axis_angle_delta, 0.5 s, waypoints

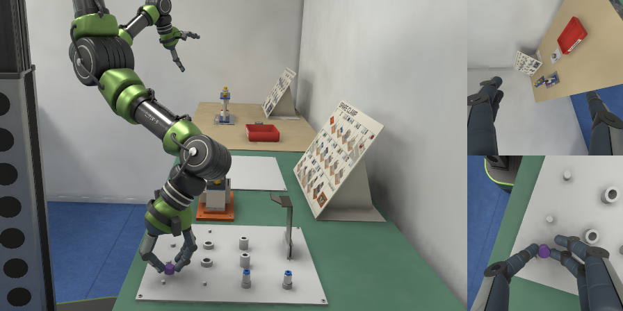R 255 -542 835, 3 21 -98, 98 20 7, 18, tips 0 -18 145, 12 23 147, -12 13 147. L 469 489 1189, 71 50 -50, -41 -28 -87, 126, tips 0 75 145, 12 -74 147, -12 -74 147. Base. Camera 160 -1295 1282, 27 92 -28, 96 -27 4

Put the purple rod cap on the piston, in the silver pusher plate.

right position: 7.0 14.0 7.2; rotation: -0.09 -0.02 1.00 34.3; gripper: 0.4; thumb: 0.0 0.4 -0.1; index: 0.0 0.0 -0.1; middle: 0.0 -0.6 -0.2
left position: 0.0 0.1 0.0
base: 0.0 0.0 0.0
